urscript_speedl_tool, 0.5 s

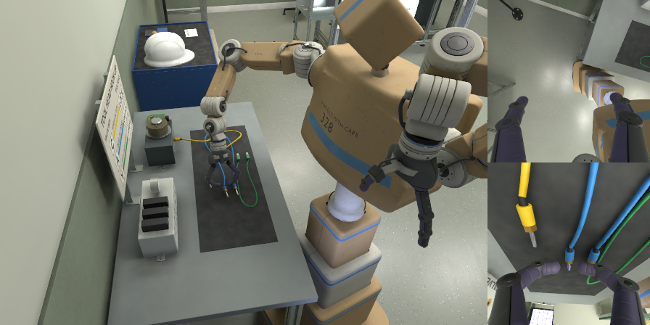R -80 952 951, 13 88 -45, 96 0 27, 24, tips 0 -20 130, 0 20 131. L 272 502 435, 0 100 0, -46 0 89, 126, tips 0 75 146, 0 -74 147. Base. Camera 975, -1 66 75, 100 1 0

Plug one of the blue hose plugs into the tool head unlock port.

speedl(in_tool([0.022, -0.036, 0.026, 0.10, 0.00, 0.18]), a=5) # right
rq_move(207) # right
set_thumb([0.000, 0.000, 0.000]) # right
set_index([0.000, 0.000, 0.000]) # right
speedl(in_tool([0.000, 0.000, 0.000, 0.00, 0.00, 0.00]), a=5) # left
rq_move(0) # left
set_thumb([0.000, 0.000, 0.000]) # left
set_index([0.000, 0.000, 0.000]) # left
set_base([0.000, 0.000, 0.000])
